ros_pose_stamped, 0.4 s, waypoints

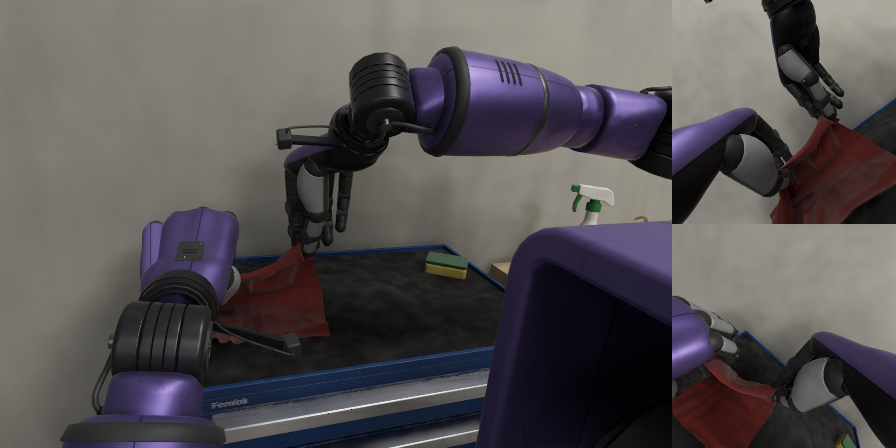R 766 358 133, 14 1 -99, 98 14 14, 0, tips 25 71 218, 38 93 221, 8 85 218, -22 88 213, -48 92 191. L 750 514 85, 76 -10 -64, -64 9 -77, 10, tips 26 -62 217, 37 -98 219, 7 -98 219, -22 -99 213, -48 -103 191. Camera 12 541 431, 90 -29 -32, -29 -96 5
right_pose: {position: {x: 0.7657, y: 0.3584, z: 0.1332}, orientation: {x: 0.655, y: 0.753, z: 0.052, w: 0.049}}
right_gripper: {position: 0.0000}
right_thumb: {thumb_x: 0.0247, thumb_y: 0.0709, thumb_z: 0.2177}
right_index: {index_x: 0.0378, index_y: 0.0929, index_z: 0.2212}
right_middle: {middle_x: 0.0077, middle_y: 0.0845, middle_z: 0.2177}
right_ring: {ring_x: -0.0216, ring_y: 0.0884, ring_z: 0.2131}
right_little: {little_x: -0.0484, little_y: 0.0918, little_z: 0.1914}
left_pose: {position: {x: 0.7500, y: 0.5144, z: 0.0849}, orientation: {x: -0.596, y: 0.682, z: -0.318, w: 0.279}}
left_gripper: {position: 0.0100}
left_thumb: {thumb_x: 0.0263, thumb_y: -0.0622, thumb_z: 0.2174}
left_index: {index_x: 0.0366, index_y: -0.0983, index_z: 0.2193}
left_middle: {middle_x: 0.0068, middle_y: -0.0984, middle_z: 0.2193}
left_ring: {ring_x: -0.0218, ring_y: -0.0992, ring_z: 0.2130}
left_little: {little_x: -0.0480, little_y: -0.1028, little_z: 0.1913}

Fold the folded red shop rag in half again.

right_thumb: {thumb_x: 0.0286, thumb_y: 0.0965, thumb_z: 0.2082}
right_index: {index_x: 0.0353, index_y: 0.0736, index_z: 0.2141}
right_middle: {middle_x: 0.0080, middle_y: 0.0808, middle_z: 0.2157}
right_ring: {ring_x: -0.0216, ring_y: 0.0889, ring_z: 0.2131}
left_pose: {position: {x: 0.7452, y: 0.5157, z: 0.0775}, orientation: {x: -0.596, y: 0.683, z: -0.317, w: 0.279}}
left_gripper: {position: 0.0066}
left_thumb: {thumb_x: 0.0265, thumb_y: -0.0651, thumb_z: 0.2174}
left_index: {index_x: 0.0366, index_y: -0.0993, index_z: 0.2193}
left_middle: {middle_x: 0.0068, middle_y: -0.0992, middle_z: 0.2194}
left_ring: {ring_x: -0.0219, ring_y: -0.0999, ring_z: 0.2131}
left_little: {little_x: -0.0483, little_y: -0.1035, little_z: 0.1913}
